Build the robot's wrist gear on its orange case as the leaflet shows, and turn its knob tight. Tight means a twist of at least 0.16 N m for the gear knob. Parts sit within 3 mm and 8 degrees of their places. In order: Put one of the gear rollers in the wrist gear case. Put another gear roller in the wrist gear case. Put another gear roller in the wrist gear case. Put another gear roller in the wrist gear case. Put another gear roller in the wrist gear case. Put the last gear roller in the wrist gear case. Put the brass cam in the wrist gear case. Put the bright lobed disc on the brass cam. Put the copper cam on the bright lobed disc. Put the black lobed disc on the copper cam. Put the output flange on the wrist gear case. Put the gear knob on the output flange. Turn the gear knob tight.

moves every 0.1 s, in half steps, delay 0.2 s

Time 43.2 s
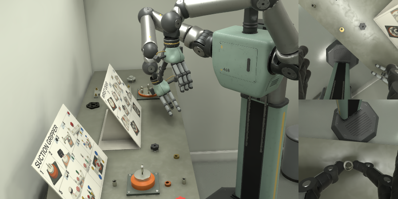C524 R520688651542591502513496401011t500485644i523586642m500514646r477587641e497592718 L517624567500600500434500575126t500576645i523426647m500426647r477426647e597545557

R503498521503508502500
R503498525502508501500r500495502e518546535
R502498527500508500500e521556535
R503500521500506500500e516546527
R505500518e514490516
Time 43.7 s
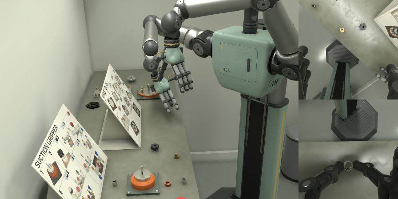C524 R520688657541591499505497400011t500485644i523584643m500514646r477580644e503606729 L517625567500600500434499575126t500576645i523426647m500426647r477426647e597546557

R505498522501506503500e526440512
R504496524501508503500e530428512
R505498522499508502500
R501498532500510500500
R490498556499520502500
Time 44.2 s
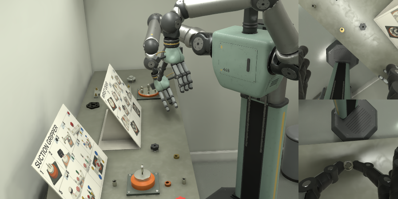C524 R521688662540592497499497400011t500485644i523584643m500514646r477579644e509594732 L518624566500600500434499575126t500576645i523426647m500426647r477426647e597545557

R484498577499530502500
R477496595497536501500
R462498604496540500500
R443498611497544498500
R430498609498546496500
